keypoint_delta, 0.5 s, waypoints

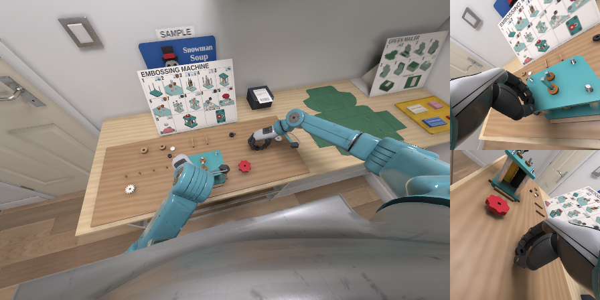R 156 599 394, -5 100 1, -99 -5 13, 22, tips 15 27 124, 24 64 125, 6 64 125. L -126 487 208, -3 100 4, 63 5 -78, 18, tips 15 -30 124, 24 -63 125, 6 -63 125. Base. Camera 624, 0 85 53, 100 0 0

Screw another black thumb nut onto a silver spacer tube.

R461460482479499507517501485t503526491i498488496m499488495 L500499500490499512510500488t501486496i498509497m500505498 B500500500
